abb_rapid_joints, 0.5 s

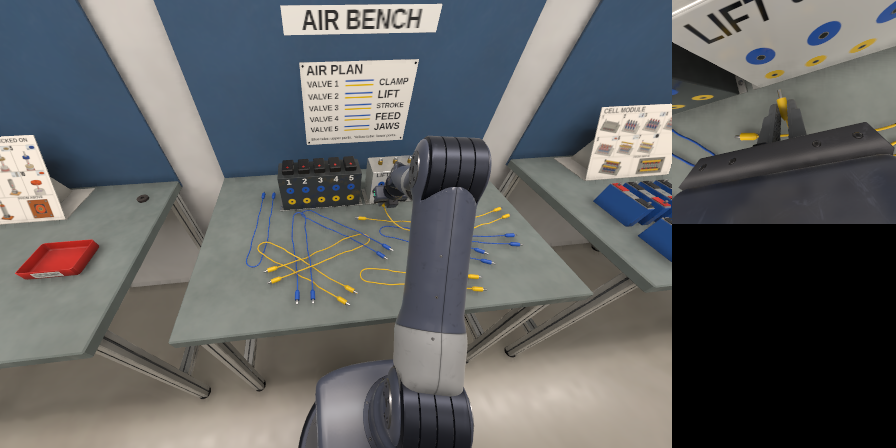R joints 12 48 73 14 29 -22, 684 -110 55, 50 1 -86, 0 -100 -1, 13. Torso joints 480. Base. Camera 21 144 657, 69 -8 -72, -11 -99 0
MoveAbsJ [12.4,48.3,73.3,13.6,29.4,-22.4], vmax, fine, tool0;
g_MoveTo 12.6;
Set_torso [480.3];
Set_base [0.0,0.0,0.0];

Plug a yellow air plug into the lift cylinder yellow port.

MoveAbsJ [12.1,49.4,71.2,12.3,30.1,-20.8], vmax, fine, tool0;
g_MoveTo 0.2;
